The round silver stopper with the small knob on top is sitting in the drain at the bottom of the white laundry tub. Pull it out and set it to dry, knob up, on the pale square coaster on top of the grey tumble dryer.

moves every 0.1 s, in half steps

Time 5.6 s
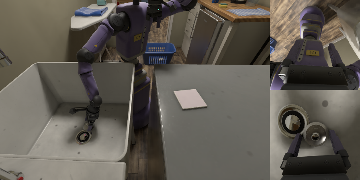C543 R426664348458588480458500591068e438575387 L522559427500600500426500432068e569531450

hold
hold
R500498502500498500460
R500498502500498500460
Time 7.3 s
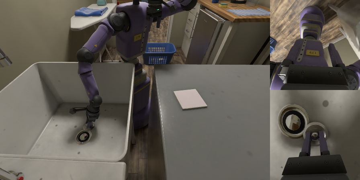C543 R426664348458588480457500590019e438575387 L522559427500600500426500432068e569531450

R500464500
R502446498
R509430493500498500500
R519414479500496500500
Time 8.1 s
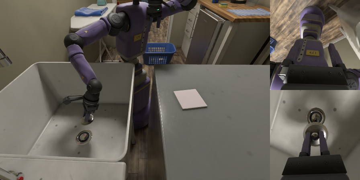C543 R436631337461588475446500584019e429559389 L522559427500600500426500432068e569531450

R545408455500476500500
R545408455500474500500
R543408457500472500500
R545408457498468500500
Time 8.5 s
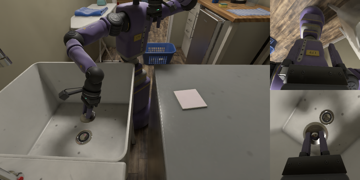C543 R446610326467589468430500571019e430556388 L522559427500600500426500432068e569531450

R547406455498466500500
R551406457500466500500
R557408462500464500500
R566416471498462500500
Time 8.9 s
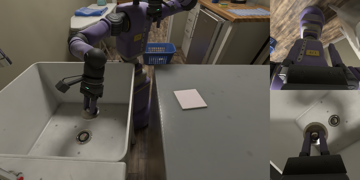C543 R458591317477589460414500550019e436556383 L522559427500600500426500432068e569531450

R578426479498462500500e550488471
R589440486498464500500
R601450493498464500500
R606466505500464500500
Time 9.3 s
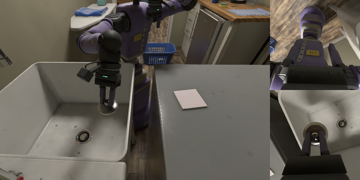C543 R478579314488588455403499524019e448554378 L522559427500600500426500432068e569531450

R607478516500464498500
R607492524498466498500
R606500530498468500500
R608504530500470500500
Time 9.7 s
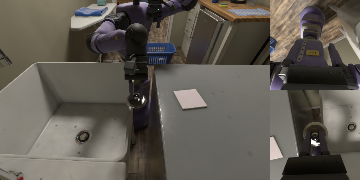C543 R502577319500588453400499499019e459554375 L522559427500600500426500432068e569531450

R610504530500472498500
R608504532500476498500
R606504532500478498500
R606506532500482500500
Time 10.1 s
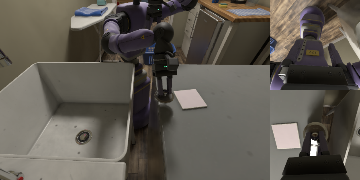C543 R526579325509588454402500481019e474554374 L522559427500600500426500432068e568531450

R604508531500486500500
R594510529500490498500
R581512524498494498500
R565516519
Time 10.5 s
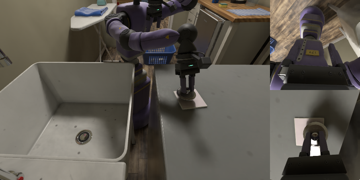C543 R546582330511588455403500475019e491553379 L522559427500600500426500432068e568531450

R549518515
R529516512
R515512509
hold
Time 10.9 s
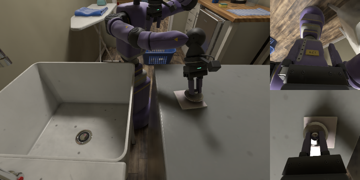C543 R553585331512588454403500475019e500552383 L522559427500600500426500432068e568531450

R498500506500500500500
hold
hold
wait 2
R493500508
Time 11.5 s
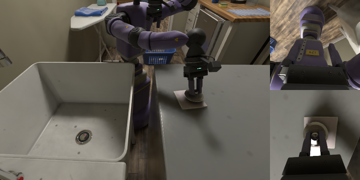C543 R553585331512588455403500475019e501552384 L522559427500600500426500432068e568531450

R491500507
hold
hold
hold
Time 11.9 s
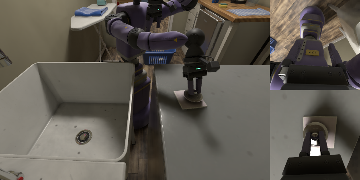C543 R553585331512588455403500475019e500553383 L522559427500600500426500432068e568531450

R493500508
R490500505
R488502503
R490504505
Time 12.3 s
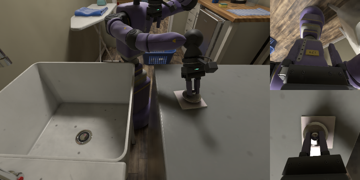C543 R551586331512588455403500475019e498554382 L522559427500600500426500432068e568531450

R488504505
R492504505
R496506504
R498504504
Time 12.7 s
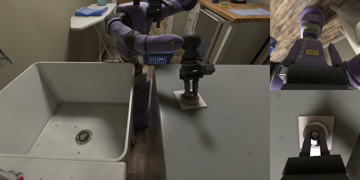C543 R550588331512588455403500475019e496555381 L522559427500600500426500432068e568531450

R498502506
R498502506
R498502506
R498498506
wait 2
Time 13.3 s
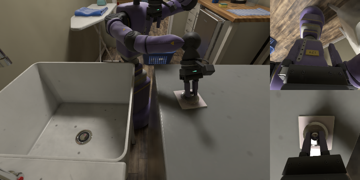C543 R550588331512588455403500475019e496555381 L522559427500600500426500432068e568531450

hold
hold
hold
R498498506500500500517
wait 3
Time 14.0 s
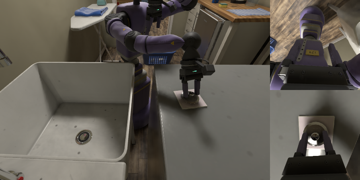C543 R550588331512588455403500475036e496555381 L522559427500600500426500432068e568531450

hold
hold
R497482508500500500532
R497464510
R495448514
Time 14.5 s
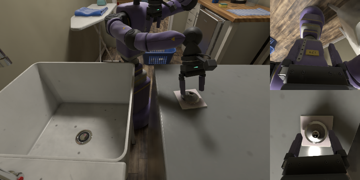C543 R550583332512588455403500475068e497553381 L522559427500600500426500432068e568531450

R495434516
R495434514
R495440514
R497454512
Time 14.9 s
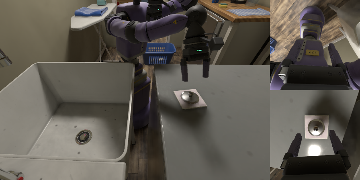C543 R550569334512588455403500475068e498546382 L522559427500600500426500432068e568531450

R497468510
R497484508
hold
hold
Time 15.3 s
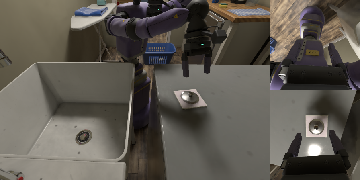C543 R550566334512589455403500475068e499544383 L522559427500600500426500432068e568531450

hold
hold
hold
hold
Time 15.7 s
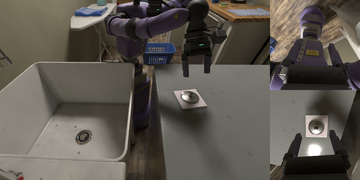C543 R550566334512588455403500475068e498544383 L522559427500600500426500432068e568531450

hold
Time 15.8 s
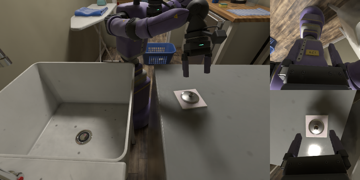C543 R550566334512588455403500475068e498544383 L522559427500600500426500432068e568531450

hold
hold
hold
hold
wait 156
done
